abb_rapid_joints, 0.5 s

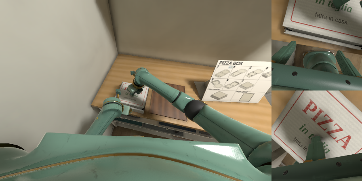R joints 43 5 -60 80 74 -99 47, 432 44 959, 5 27 -96, 66 -73 -17, 0. L joints -5 8 -34 126 33 -118 61, 315 97 964, 37 -6 -93, -20 -98 -1, 100. Torso joints 488. Base. Camera 96 4 1513, 55 3 -83, 5 -100 0
T_ROB_R: MoveAbsJ [43.4,5.3,-60.1,79.6,74.5,-99.4,46.8], vmax, fine, tool0;
T_ROB_R: g_MoveTo 0.0;
T_ROB_L: MoveAbsJ [-5.2,8.1,-34.2,126.3,32.8,-117.8,61.2], vmax, fine, tool0;
T_ROB_L: g_MoveTo 99.7;
Set_torso [487.9];
Set_base [0.0,0.0,0.0];

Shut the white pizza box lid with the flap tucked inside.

T_ROB_R: MoveAbsJ [43.0,5.1,-60.3,78.9,73.8,-98.5,46.1], vmax, fine, tool0;
T_ROB_L: MoveAbsJ [-5.2,7.9,-34.1,126.4,32.9,-118.1,61.2], vmax, fine, tool0;
